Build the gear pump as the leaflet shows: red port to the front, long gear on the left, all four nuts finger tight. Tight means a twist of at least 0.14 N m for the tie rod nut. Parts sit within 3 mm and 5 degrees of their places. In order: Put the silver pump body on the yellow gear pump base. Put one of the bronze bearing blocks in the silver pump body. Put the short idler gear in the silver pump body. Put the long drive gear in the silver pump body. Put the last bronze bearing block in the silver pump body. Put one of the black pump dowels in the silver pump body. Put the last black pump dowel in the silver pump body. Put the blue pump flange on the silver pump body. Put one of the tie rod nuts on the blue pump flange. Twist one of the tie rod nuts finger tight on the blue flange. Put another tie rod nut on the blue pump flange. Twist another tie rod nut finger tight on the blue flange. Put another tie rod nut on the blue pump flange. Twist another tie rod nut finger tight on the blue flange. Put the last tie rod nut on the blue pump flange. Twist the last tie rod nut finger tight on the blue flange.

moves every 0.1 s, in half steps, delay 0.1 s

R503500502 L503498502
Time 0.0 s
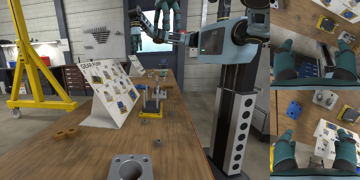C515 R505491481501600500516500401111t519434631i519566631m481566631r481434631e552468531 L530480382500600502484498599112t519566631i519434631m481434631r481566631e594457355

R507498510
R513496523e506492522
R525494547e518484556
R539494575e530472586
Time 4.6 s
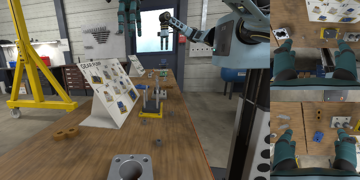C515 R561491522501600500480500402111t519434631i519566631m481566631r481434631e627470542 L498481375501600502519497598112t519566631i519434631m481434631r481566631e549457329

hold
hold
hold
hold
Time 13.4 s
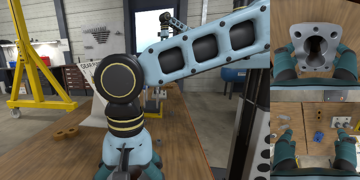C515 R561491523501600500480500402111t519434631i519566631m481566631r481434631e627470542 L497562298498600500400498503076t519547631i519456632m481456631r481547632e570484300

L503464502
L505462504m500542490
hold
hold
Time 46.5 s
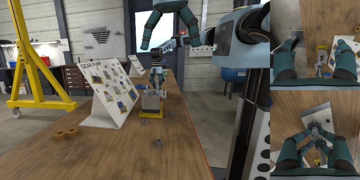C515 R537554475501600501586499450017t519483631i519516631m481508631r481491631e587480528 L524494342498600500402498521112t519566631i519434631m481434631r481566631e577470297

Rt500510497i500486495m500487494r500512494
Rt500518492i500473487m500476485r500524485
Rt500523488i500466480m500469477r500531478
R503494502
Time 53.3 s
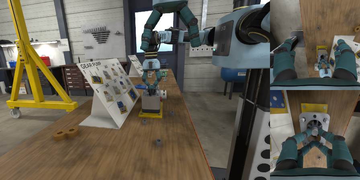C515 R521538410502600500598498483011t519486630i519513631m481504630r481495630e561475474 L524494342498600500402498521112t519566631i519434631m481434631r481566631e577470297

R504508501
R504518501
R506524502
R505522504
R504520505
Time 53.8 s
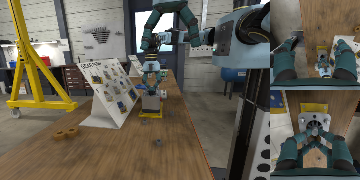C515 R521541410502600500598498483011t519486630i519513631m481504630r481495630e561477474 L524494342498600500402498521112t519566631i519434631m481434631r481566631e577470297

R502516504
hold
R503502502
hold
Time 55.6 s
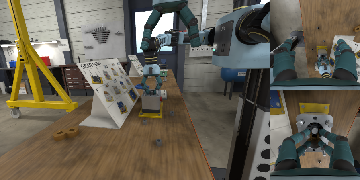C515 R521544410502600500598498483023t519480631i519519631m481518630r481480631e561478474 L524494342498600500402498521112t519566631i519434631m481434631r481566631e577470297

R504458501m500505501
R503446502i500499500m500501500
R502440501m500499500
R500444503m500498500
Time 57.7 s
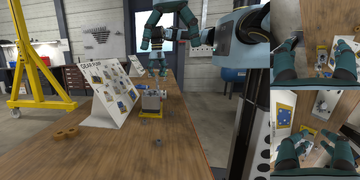C515 R532528444500600501598500520030t519476631i519523631m481523631r481476631e570469507 L524494342498600500402498521112t519566631i519434631m481434631r481566631e577470297

R529510577501470498500
R520518550501474498500
R511526526
R506528509
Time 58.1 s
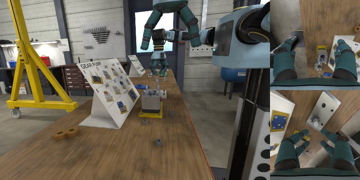C515 R537530456500600500593500536030t519476631i519523631m481523631r481476631e579470519 L525494342498600500402498521112t519566631i519434631m481434631r481566631e577470297

R503522502
hold
hold
hold
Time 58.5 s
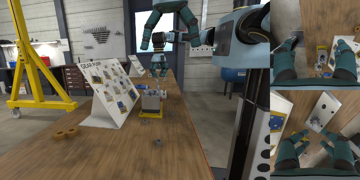C515 R537533456500600501593499538030t519476631i519523631m481523631r481476631e579472520 L524494342498600500402498521112t519566631i519434631m481434631r481566631e577470297

hold
R500514503502498501500
R499530504
R499548504
R501554506499498502500
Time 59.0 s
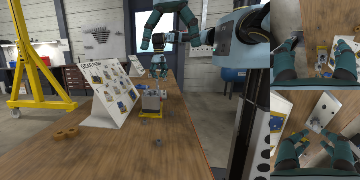C515 R537535457500600502592499539030t519476631i519523631m481523631r481476631e579473520 L524494342498600500402498521112t519566631i519434631m481434631r481566631e577470297

R501548506
R502534504
R503520502
R503508502
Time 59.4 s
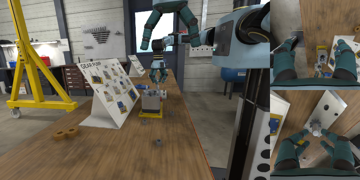C515 R536543457500600501592500539030t519476631i519523631m481523631r481476631e579476520 L524494342498600500402498521112t519566631i519434631m481434631r481566631e577470297

hold
hold
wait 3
R504500498t500504500i500494500m500495500r500505500
R507502498
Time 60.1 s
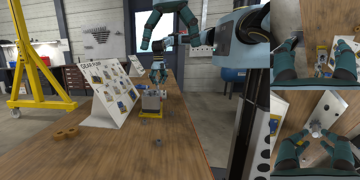C515 R536544457499600501592500539030t519476631i519523631m481523631r481476631e579477520 L524494342498600500402498521112t519566631i519434631m481434631r481566631e577470297

Rt500504500m500495500
Rt500504500i500494500m500495500r500504500
Rt500504500i500494500m500495500r500504500
R502500501t500504500i500494500m500495500r500504500
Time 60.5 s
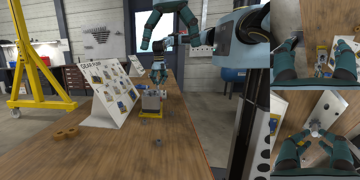C515 R537545457499600501592500539018t519481631i519516631m481518631r481482631e579477520 L524494342498600500402498521112t519566631i519434631m481434631r481566631e577470297

Rt500504500i500494499m500495500r500504500
Rt500499500i500499499m500495500r500504500
Rm500495500r500504500
Rm500495500r500504500
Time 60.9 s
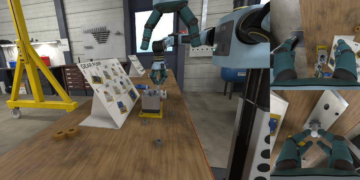C515 R537545457499600501592500539015t519483631i519514632m481512631r481486631e579477520 L524494342498600500402498521112t519566631i519434631m481434631r481566631e577470297

Rm500495500r500504500
Rm500495500r500504500
Rm500495500r500504500
Rt500505499i500492498m500493497r500506498
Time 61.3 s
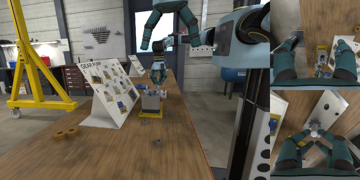C515 R537545457499600501592500539016t519482631i519514631m481507631r481490631e579477520 L524494342498600500402498521112t519566631i519434631m481434631r481566631e577470297

Rt500514495i500480491m500482490r500518491
Rt500521490i500469482m500473480r500528481
R502494501t500522489i500468480m500472479r500529480
R503488500i500467480m500471479r500529480
R504478501
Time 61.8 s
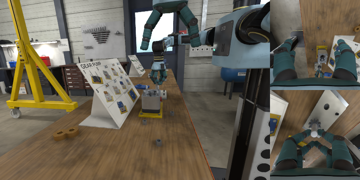C515 R537545457500600501592500539011t519485630i519512631m481503630r481493630e579477520 L524494342498600500402498521112t519566631i519434631m481434631r481566631e577470297

R504472501i500467479
R503470502t500521490
R503470502e500484497
R502478501e500482497
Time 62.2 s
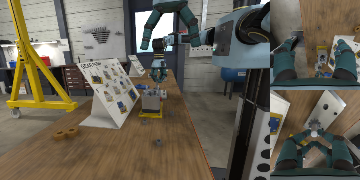C515 R537541457499600501592500539011t519485630i519512631m481503630r481493630e579476520 L524494342498600500402498521112t519566631i519434631m481434631r481566631e577470297

Re498490496
hold
R504496501
hold
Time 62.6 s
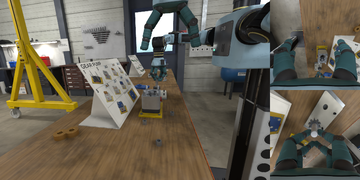C515 R537539457500600501592500539011t519485630i519512631m481503630r481493630e579474520 L524494342498600500402498521112t519566631i519434631m481434631r481566631e577470297

hold
R502480501
R502460501
R501422496
R501394486503498500500
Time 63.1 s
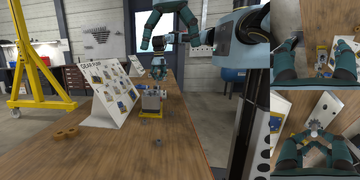C515 R537537457500600501592500539011t519485630i519512631m481503630r481493630e579473520 L524494342498600500402498521112t519566631i519434631m481434631r481566631e577470297

R498388466503488500500
R493400447501474498500
R485420431500450500500
R478440420500428500500
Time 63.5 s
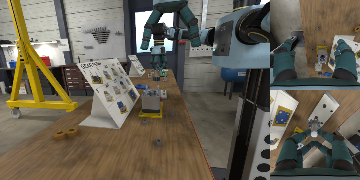C515 R536520452500600502590500545011t519485630i519512631m481503630r481493630e577466516 L525494342498600500402498521112t519566631i519434631m481434631r481566631e577470297

R473462404500414500500
R468480387500410500500
R464492372499414502500
R463498364499418502500
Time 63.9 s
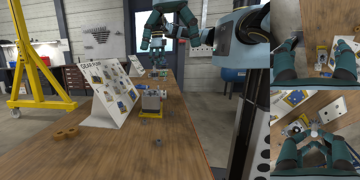C515 R531512437500600502561499579011t519485630i519512631m481503630r481493630e569464502 L524494342498600500402498521112t519566631i519434631m481434631r481566631e577470297

R468502367498420503500
R474508379498420503500
R482516405498428503500
R489526436498440503500
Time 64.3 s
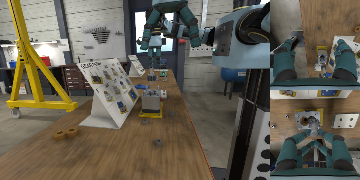C515 R525513414500600501518499598011t519485630i519512631m481503630r481493630e563466480 L524494342498600500402498521112t519566631i519434631m481434631r481566631e577470297

R494538468498462503500
R498548489
R501548498499494502500
R503538502
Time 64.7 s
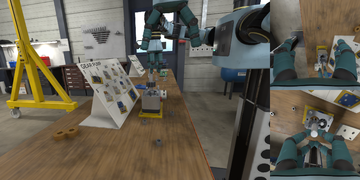C515 R523519405500600500491500600011t519485630i519512631m481503630r481493630e562469471 L524494342498600500402498521112t519566631i519434631m481434631r481566631e577470297

R504522501
hold
hold
hold
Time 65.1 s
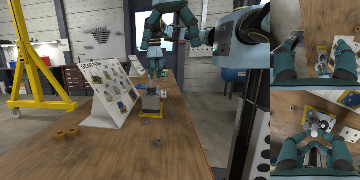C515 R523524405500600500490500599011t519485630i519512631m481503630r481493630e562472472 L524494342498600500402498521112t519566631i519434631m481434631r481566631e577470297

hold
hold
hold
R503504502499502502500
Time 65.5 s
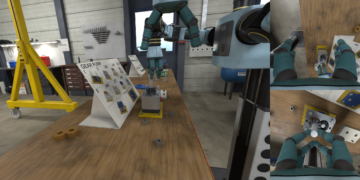C515 R523524405500600500490500600011t519485630i519512631m481503630r481493630e562472472 L524494342498600500402498521112t519566631i519434631m481434631r481566631e577470297

R505514504499504502500
R505520504
R505518504
R504512501
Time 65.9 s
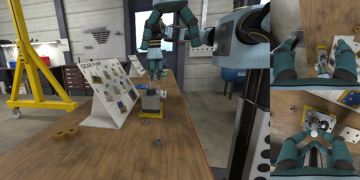C515 R523527405499600500492500600011t519485630i519512631m481503630r481493630e562473472 L524494342498600500402498521112t519566631i519434631m481434631r481566631e577470297

hold
hold
R503496502
hold
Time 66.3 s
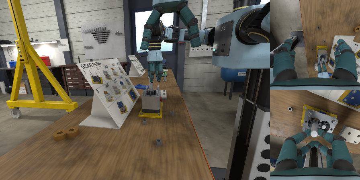C515 R523529405499600500492500600011t519485630i519512631m481503630r481493630e562474472 L524494342498600500402498521112t519566631i519434631m481434631r481566631e577470297

hold
R503506502
R504516501
R504526501
R503532500
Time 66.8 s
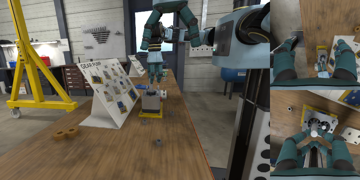C515 R523531405499600500492500600011t519485630i519512631m481503630r481493630e561474472 L524494342498600500402498521112t519566631i519434631m481434631r481566631e577470297

R502530501
R502524501
R503518502
R505514504
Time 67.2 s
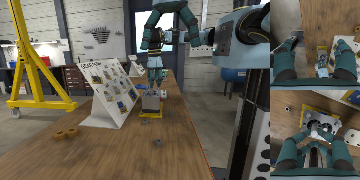C515 R523536405499600500492500600011t519485630i519512631m481503630r481493630e561477472 L524494342498600500402498521112t519566631i519434631m481434631r481566631e577470297

R505508504
hold
hold
hold
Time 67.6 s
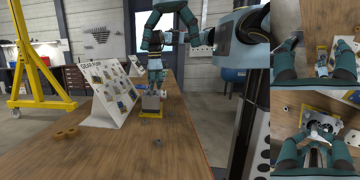C515 R523538405499600500492500600011t519485630i519512631m481503630r481493630e561478472 L524494342498600500402498521112t519566631i519434631m481434631r481566631e577470297

R502498501t500515493i500473485m500478485r500523486
Rt500505498i500490496m500492496r500508496
Rt500499500i500501500m500501500r500499500
Rt500497500i500503500m500503500r500497500
Rt500496500i500505500m500505500r500495500
Rt500492500i500509499m500515500r500488500
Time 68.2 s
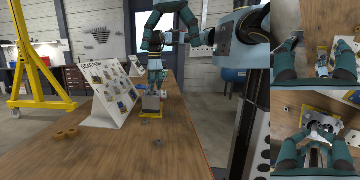C515 R523538405499600500492500600016t519482630i519514631m481506630r481491630e561478472 L524494342498600500402498521112t519566631i519434631m481434631r481566631e577470297

Rt500492501i500507500m500515501r500489501
Rt500497501r500491501
Rt500502501m500507501r500495501
hold
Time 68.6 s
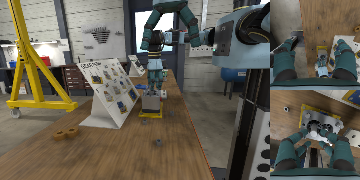C515 R523538405499600500492500600030t519475631i519521631m481520631r481480631e561478472 L524494342498600500402498521112t519566631i519434631m481434631r481566631e577470297

R503498502t500502500
R504490501r500499500
R504478501
R506458502
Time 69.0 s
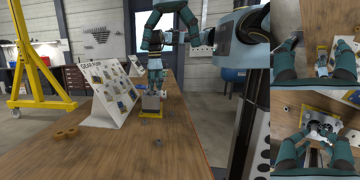C515 R523537405499600500492500600027t519478631i519522631m481522631r481479631e561478472 L524494342498600500402498521112t519566631i519434631m481434631r481566631e577470297

R505442504
R504442505
R500452503
R500470503
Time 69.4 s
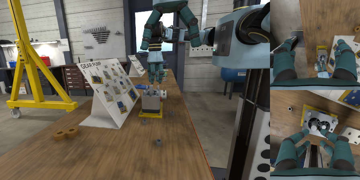C515 R523529405499600500492500600027t519478631i519522631m481522631r481478631e561474473 L524494342498600500402498521112t519566631i519434631m481434631r481566631e577470297

hold
hold
hold
hold
R503486502
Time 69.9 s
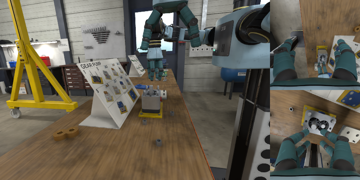C515 R523526405499600500492500600027t519478631i519522631m481522631r481478631e562472472 L524494342498600500402498521112t519566631i519434631m481434631r481566631e577470297

R504472505
R511458528
R520452556e506468555
R529450590e512468590
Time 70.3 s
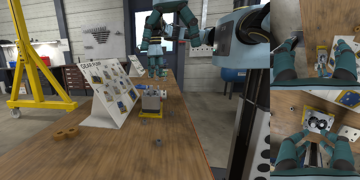C515 R523521407499600500492500600027t519478631i519522631m481522631r481478631e562471474 L524494342498600500402498521112t519566631i519434631m481434631r481566631e577470297

R537452613
R543458628501500498500
R545462632
R547466629
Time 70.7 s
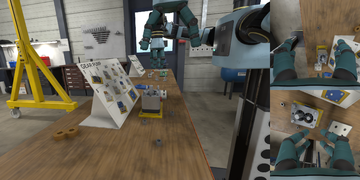C515 R529514425498600499492501600027t519478631i519522631m481522631r481478631e565466491 L524494342498600500402498521112t519566631i519434631m481434631r481566631e577470297

R547466626
R547464626
R543464631
R541464634
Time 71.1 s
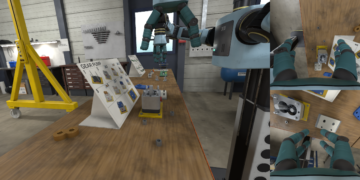C515 R536508446498600499492500600027t519478631i519522631m481522631r481478631e574465511 L524494342498600500402498521112t519566631i519434631m481434631r481566631e577470297

R538464635
R538466635
R538466632e588506570
R540468629e591506562
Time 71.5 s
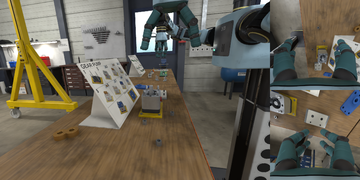C515 R542502469498600499492501600027t519478631i519522631m481522631r481478631e587466526 L524494342498600500402498521112t519566631i519434631m481434631r481566631e577470297

R541468627e590510554
R541470627e589512545
R539470630
R541470632
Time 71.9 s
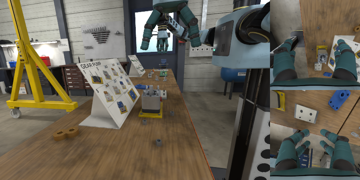C515 R549497490498600499492501600027t519478631i519522631m481522631r481478631e603467536 L524494342498600500402498521112t519566631i519434631m481434631r481566631e577470297

R545470632
R546472628
R543476618e569504512
R537484596e558494506
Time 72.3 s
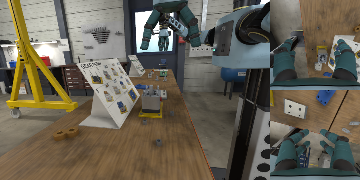C515 R555492511498600499492501600027t519478631i519522631m481522631r481478631e617471541 L524494342498600500402498521112t519566631i519434631m481434631r481566631e577470297

R529494570e545496504
R520506540e526502502
R511514518e519504502
Re507502500
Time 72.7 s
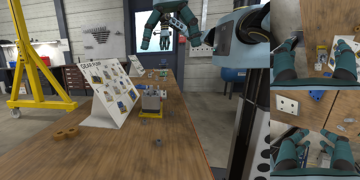C515 R560491523499600500492500600027t519478631i519522631m481522631r481478631e626471542 L525494342498600500402498521112t519566631i519434631m481434631r481566631e577470297

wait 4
R503500500
hold
R502502497
hold
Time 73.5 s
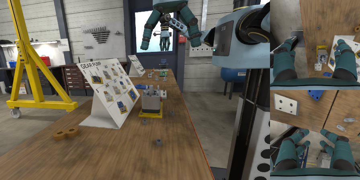C515 R560493523499600500492500600027t519478631i519522631m481522631r481478631e627471542 L524494342498600500402498521112t519566631i519434631m481434631r481566631e577470297

hold
hold
hold
B502503498
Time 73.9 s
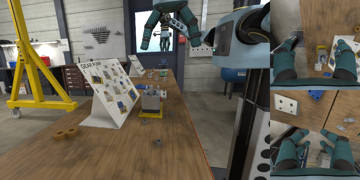C515 R560493523499600500492500600027t519478631i519522631m481522631r481478631e627471542 L524494342498600500402498521112t519566631i519434631m481434631r481566631e577470297

B507512491
B514525480
B521537470
B527546464
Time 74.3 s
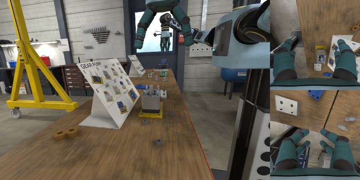C515 R560493521499600500496500600027t519478631i519522631m481522631r481478631e627471538 L518493342497600500403498525112t519566631i519434631m481434631r481566631e570470295

B531552460
B532553459
B530550460
B526544465
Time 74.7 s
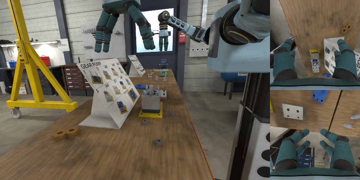C515 R554493509499600500507500600027t519478631i519522631m481522631r481478631e625471521 L491495336498600501407498536112t519566631i519434631m481434631r481566631e541470286

B520534472
B513522483
B505509493
hold
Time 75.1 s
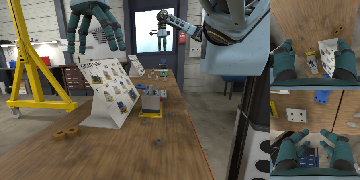C515 R551493504499600501514500599027t519478631i519522631m481522631r481478631e622471509 L476495335498600501409498542112t519566631i519434631m481434631r481566631e519470281

hold
hold
hold
L492504497t500499500i500502500m500501500r500499500
